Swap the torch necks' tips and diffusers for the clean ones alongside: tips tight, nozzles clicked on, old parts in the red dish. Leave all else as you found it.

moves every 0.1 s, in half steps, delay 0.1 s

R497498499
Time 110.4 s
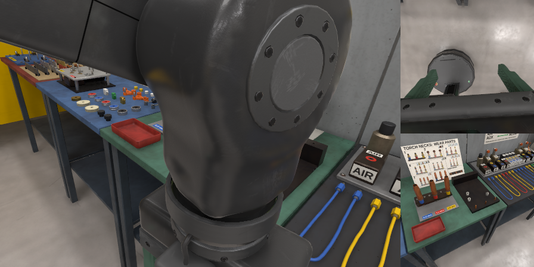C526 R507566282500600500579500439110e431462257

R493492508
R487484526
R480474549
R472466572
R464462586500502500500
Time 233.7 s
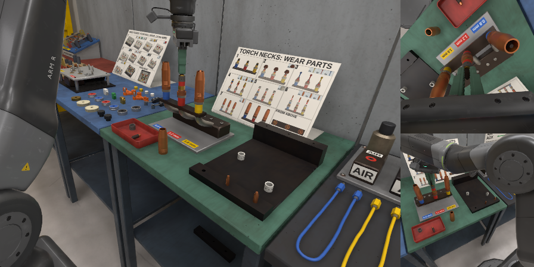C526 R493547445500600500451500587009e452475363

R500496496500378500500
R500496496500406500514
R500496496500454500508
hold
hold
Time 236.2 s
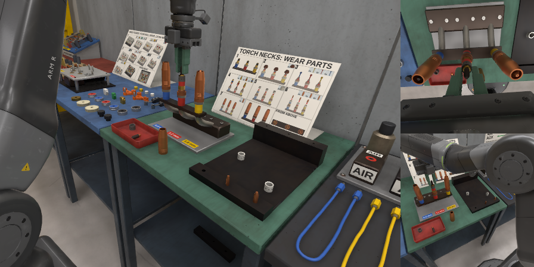C526 R493546445500600500556500417017e452475363

R501498497500622500500
R499498498500620500500
R499498498502620499500
R499498498502622499500
R499498498500622500500
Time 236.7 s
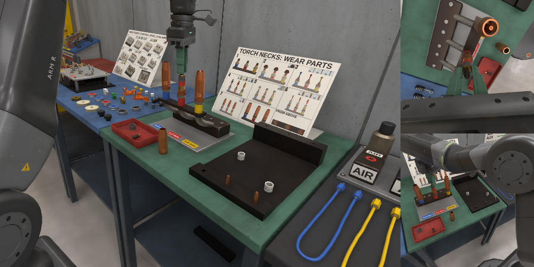C526 R493546445500600500449500414017e452475363

R501498497500620500500
R501500497500620500500
R500498496502620499500
R501498497502594499483
R499498498500548500500
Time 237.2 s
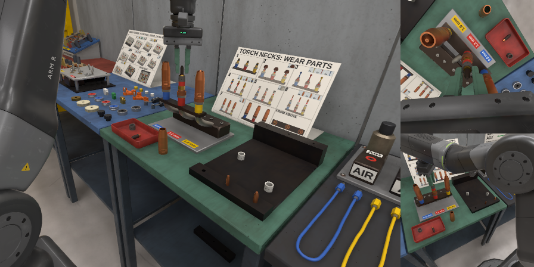C526 R493546445500600500400500505017e452475363

hold
hold
hold
hold
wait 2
R501498497500450500500
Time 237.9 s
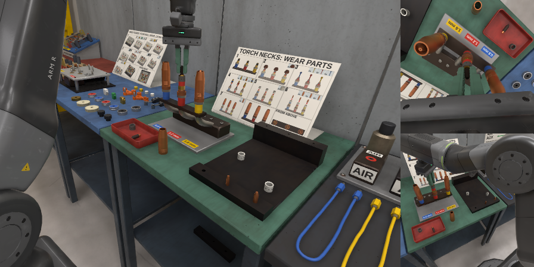C526 R493547445500600500400500507009e452476363

R501498497500400500500
R501498497500380500500
R501498497501380502500
R500498496501380502500
R500498496500378500500
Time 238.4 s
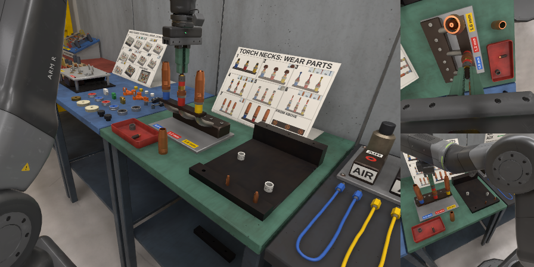C526 R493547446500600500434500425009e452475363

R500498496500378500500
R500498496500380500500
R500498496500380500500
R500498496498378501500
R500498496498378501500
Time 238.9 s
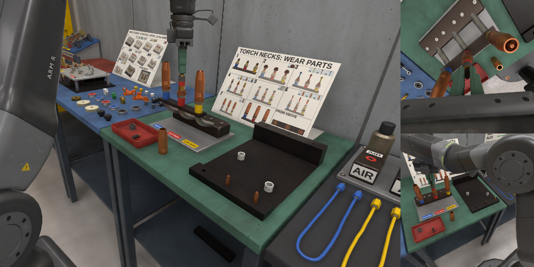C526 R493546446500600500539500408009e452475363

R499498494500380500500
R499498494500380500500
R499498494498378501500
R500498496498378501500
R501498495498380501500
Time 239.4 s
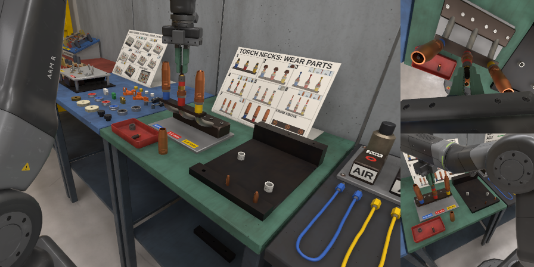C526 R493546446500600500600500496009e452475363

R501498495500380500500
R501498495499380498500
R501498495499378498500
R501498495500378500500
R501498495500380500500
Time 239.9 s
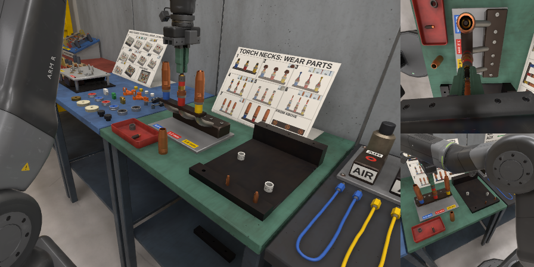C526 R493546445500600500547500588009e452475363

R502498496499380498500
R502498496499378498500
R502498496500378500500
R502498496500380500500
R502498496502388499515
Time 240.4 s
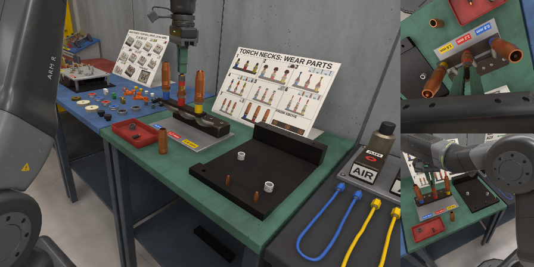C526 R493546445500600500441500581009e452476363

R502498496502428499508
hold
hold
hold
R499498498500500500500
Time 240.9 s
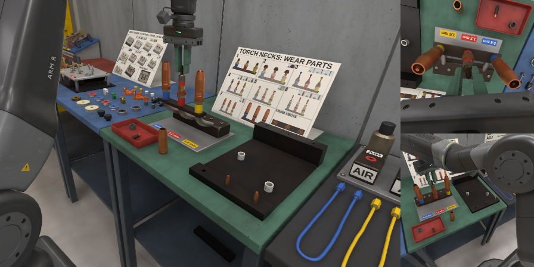C526 R494546445500600500413500549017e452475363

R499498498500508500500
R499498498500550500500
R500498496500594500500
R500498496500616500500
R501498497500622500500
R499500498500622500500
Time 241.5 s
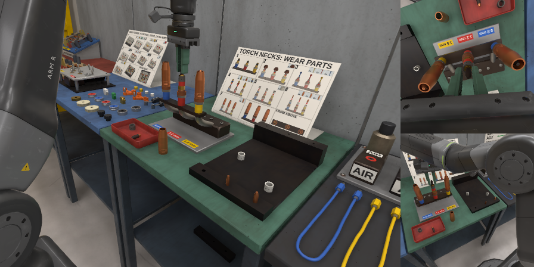C526 R493546445500600500464500593017e452475363

R501500497500620500500
R501498497500620500500
R501498497500622500500
R499498498500622500500
R499498498500620500500
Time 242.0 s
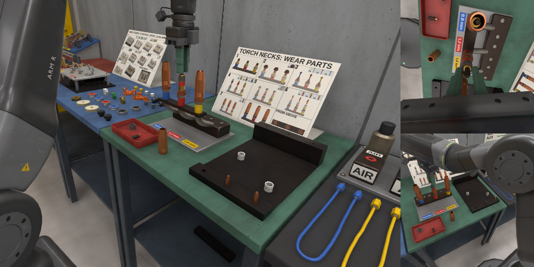C526 R493546445500600500569500572017e452475363

R499498498500620500500
R498498497500620500500
R498498497500622500500
R499498498500622500500
R501498497500620500500
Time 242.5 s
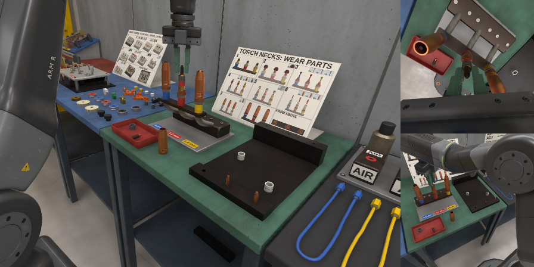C526 R493546445500600500595500469017e452475363

R501498497500620500500
R501498497500622500500
R499498498500622500500
R499500498502620499500
R499500498502620499500
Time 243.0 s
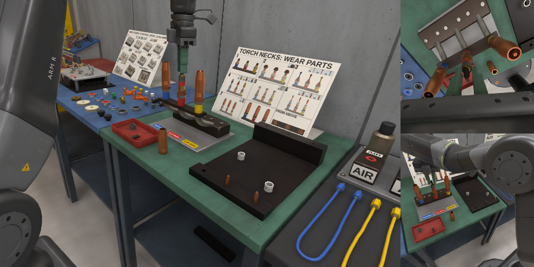C526 R493546446500600499514499401017e452475363

R500498496500620500500
R500498496501622502500
R501498497502622499500
R501498497500620500500
R501498497500620500500
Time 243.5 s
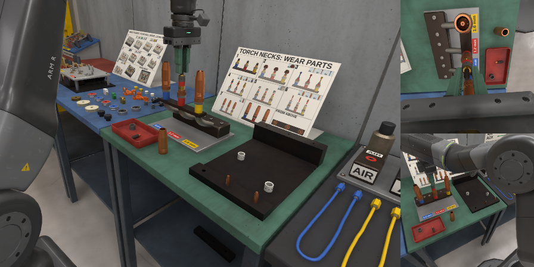C526 R493546445500600500417500445017e452475363

R501498497500614500483
R499498498502572499500
hold
R501498497500504500500
hold
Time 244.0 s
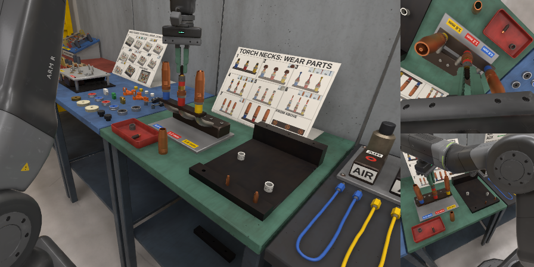C526 R493546445500600500400500507009e452475363

hold
R501498497500450500500
R501498497500400500500
R501498497500380500500
R501498497500378500500
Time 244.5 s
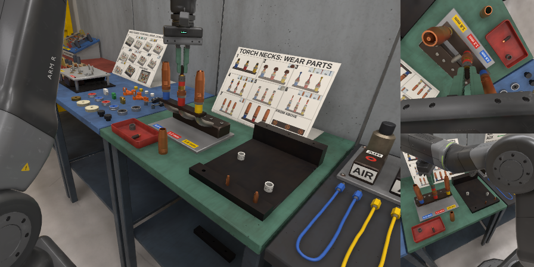C526 R493546445500600500413500451009e452475363

R500498496500378500500
R500498496500380500500
R500498496500380500500
R500498496500378500500
R500498496500378500500
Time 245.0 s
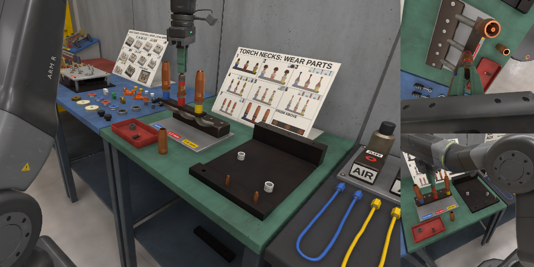C526 R493546446500600501495501400009e452475363

R500498496500380500500
R499498494500380500500
R499498494500380500500
R499498494499378498500
R499498494497378499500
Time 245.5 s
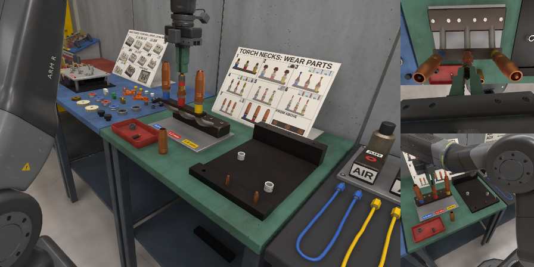C526 R493546446500600500593500463009e452475363

R500498493498380501500
R500498493500380500500
R500498493500378500500
R500498493499378498500
R500498493499380498500
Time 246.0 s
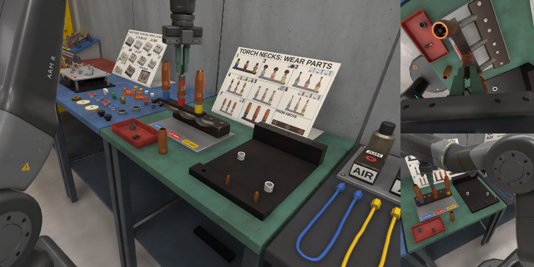C526 R493546446500600500581500559009e452475363

R500498493500380500500
R502498492498380501500
R503498494499378498500
R503498494499378498500
R501498495500380500500
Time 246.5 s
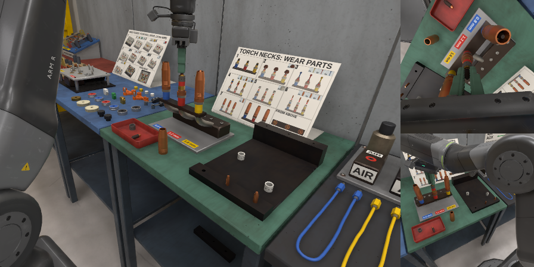C526 R493546445500600500482500598009e452475363

R501500495500380500500
R502500496500388500515
R502500496500428500508
hold
hold
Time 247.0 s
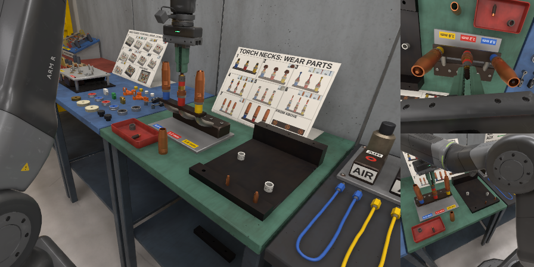C526 R493546445500600500413500549016e452475363

R501498497500508500500
R499498498500550500500
R499498498500596500500
R499498498500616500500
R499496498500620500500
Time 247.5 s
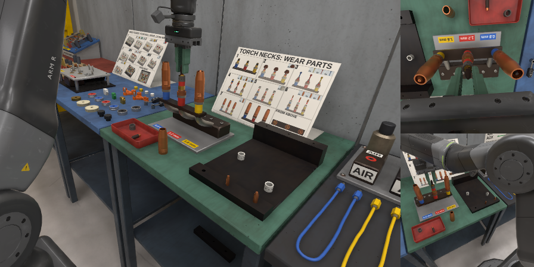C526 R493546445500600500445500583017e452475363

R499496498499622498500
R501498497499622498500
R501500497500620500500
R501498497500620500500
R499498498500620500500
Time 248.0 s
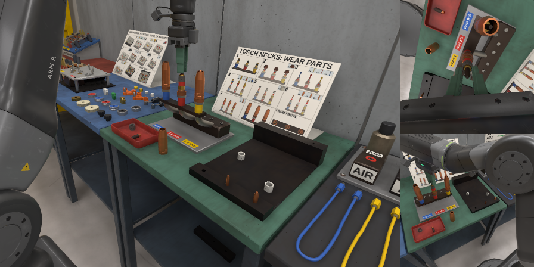C526 R493546445500600500551500586017e452475363

R499498498500622500500
R500500496500622500500
R500498496500620500500
R501498497500620500500
R501498497500622500500
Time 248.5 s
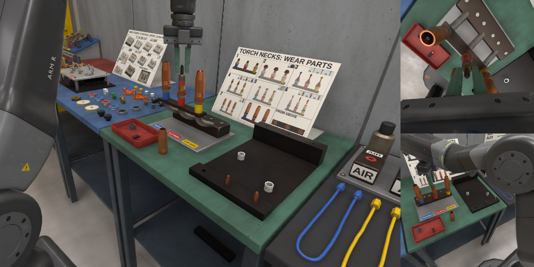C526 R493546445500600499600500492017e452475363

R501500497500622500500
R499498498502620499500
R499498498502620499500
R498498497500620500500
R499498498500622500500
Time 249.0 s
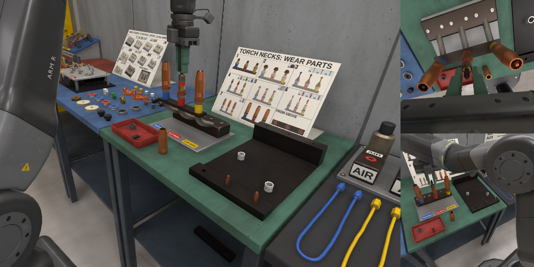C526 R493546445500600500525500403017e452475363

R499498498500622500500
R501498497500620500500
R501498497502620499500
R501498497502622499500
R501498497500622500500
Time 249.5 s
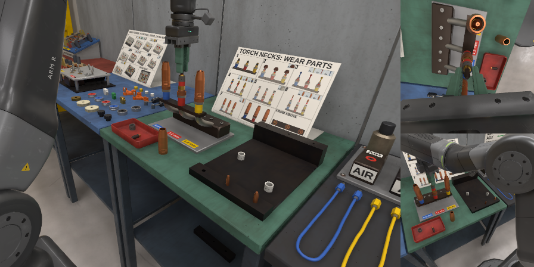C526 R493546446500600500431500427017e452475363

R501498497500620500500
R499500498500612500483
R498498497502572499500
hold
hold
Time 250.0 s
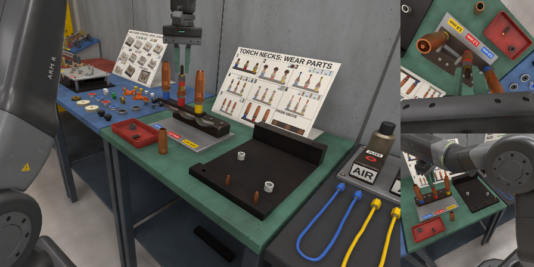C526 R493546445500600500400500507017e452475363

R501498497500500500500
hold
hold
hold
R501498497500450500500
R502498499500400500500
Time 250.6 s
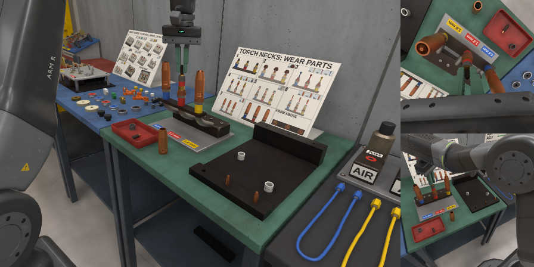C526 R493546445500600500400500493009e452475363

R501498497500380500500
R501498497500380500500
R501500497500380500500
R501500497500378500500
R499500498500378500500
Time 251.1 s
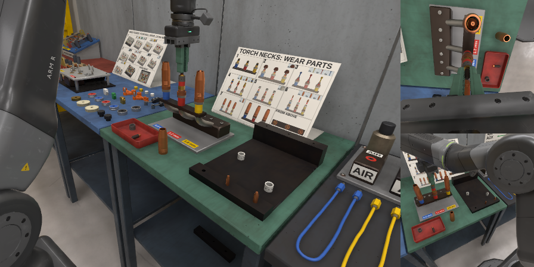C526 R493546446500600501473501404009e452475363

R498498497498380501500
R498498497498380501500
R500498496500378500500
R500498496500378500500
R500498496500380500500
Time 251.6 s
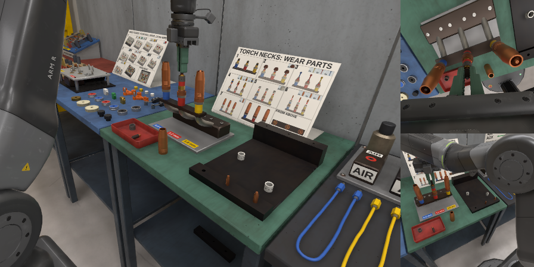C526 R493546446500600500575500434009e452475363

R499498494500380500500
R500498493500378500500
R500498493499378498500
R500498493499380498500
R500498493500380500500
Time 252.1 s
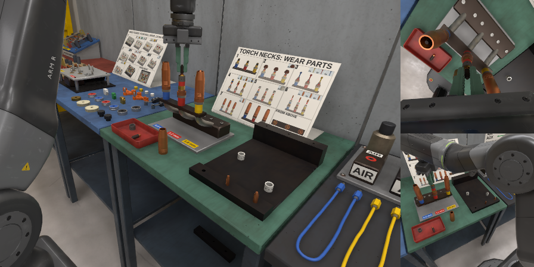C526 R493546446500600500592500539009e452475363

R500498493500380500500
R500498493499378498500
R501498495499378498500
R503498494500380500500
R503498494500380500500
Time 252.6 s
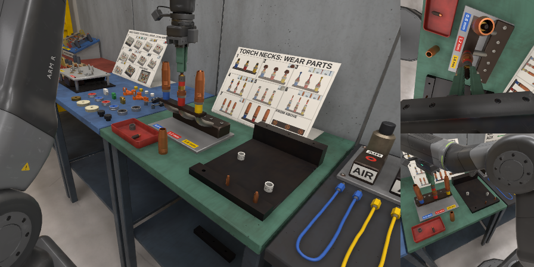C526 R493546445500600500516500599009e452475363

R501498495499378498500
R501498495500378500500
R502498496500380500500
R501498497500388500515
R501500497500428500508
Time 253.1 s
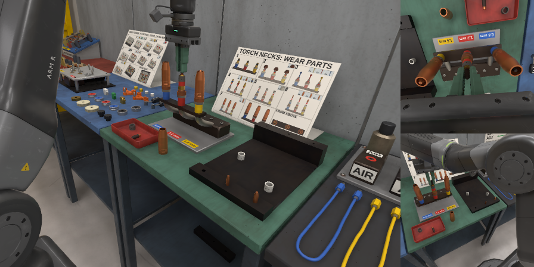C526 R493546445500600500415500553009e452475363

hold
hold
hold
hold
R501498497500508500500
R501498497500550500500
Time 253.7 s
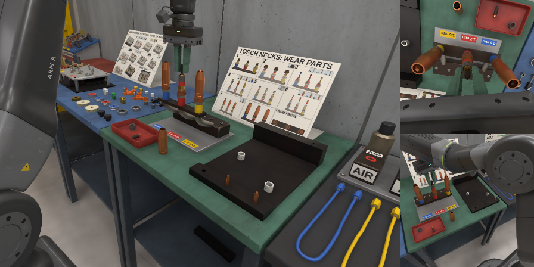C526 R493546445500600500413500550017e452475363

R501498497500594500500
R499498498500616500500
R499498498500620500500
R498498497500622500500
R500498496500622500500
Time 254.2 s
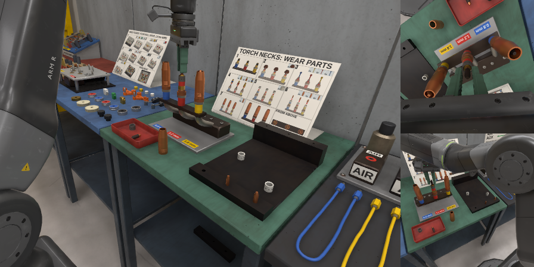C526 R493546445500600500486500599017e452475363

R500498496500620500500
R499498498500620500500
R499498498500622500500
R501498497500622500500
R501498497500620500500
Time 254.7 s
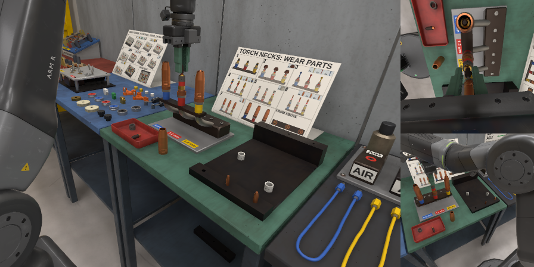C526 R493546445500600500589500546017e452475363

R501498497500620500500
R499498498500620500500
R499498498500622500500
R499498498500622500500
R501498497500620500500
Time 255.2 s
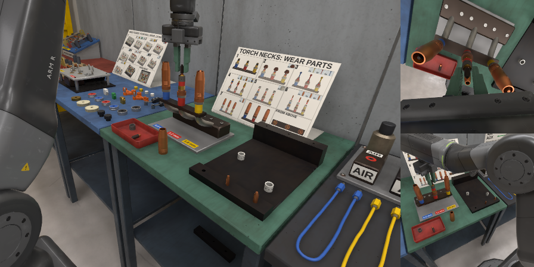C526 R493546445500600500586500449017e452475363

R501498497500620500500
R501500497500622500500
R499500498500622500500
R499498498500620500500
R501496497502620499500
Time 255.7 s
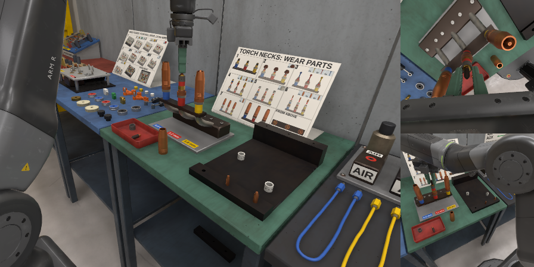C526 R493546446500600500491500400017e452476363

R500498496502622499500
R500498496501622502500
R501498497501620502500
R502498499500620500500
R499498498499612498483
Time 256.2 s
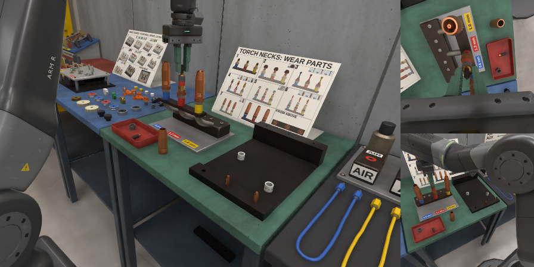C526 R493546445500600500407500464017e452475363

R499498498500572500500
hold
hold
hold
hold
R501498497502450499500
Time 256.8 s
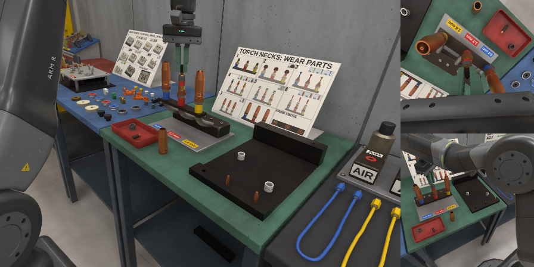C526 R493546445500600500400500506009e452475363

R501498497502400499500
R501496497500382500500
R500496496500380500500
R500496496500378500500
R500496496500378500500
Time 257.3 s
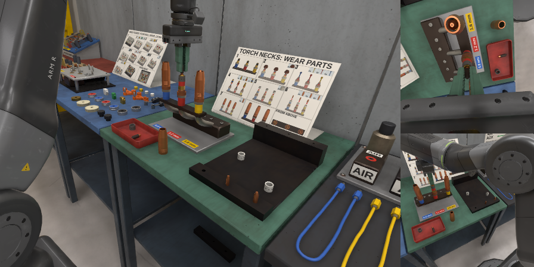C526 R493545446500600500443500418009e452475363

R500496496500380500500
R500496496500380500500
R500494496500380500500
R500494496500378500500
R500494496500378500500
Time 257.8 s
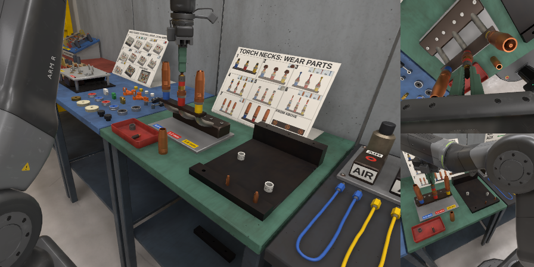C526 R493545446500600500549500413009e452475363

R498496497498380501500
R498498497498380501500
R501500497500388500500
R501498497500428500500
hold
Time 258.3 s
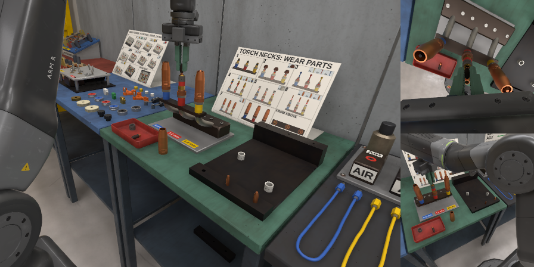C526 R493545445500600500599500488009e452475363

R499498498500496500500
hold
R500496496
R495482496
R486468492502502499500
R458476480506512494500
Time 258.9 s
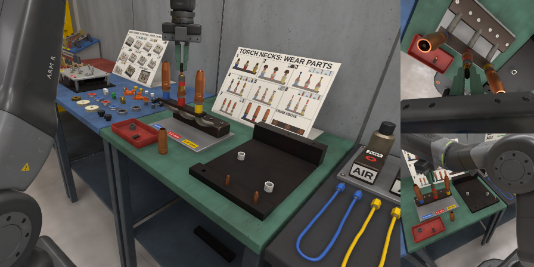C526 R492543445500600500600500493009e451474362

R434496469511526491500
R424528465516538488500
R429554470520546486500
R436572473522548487500
R439578475524546490500
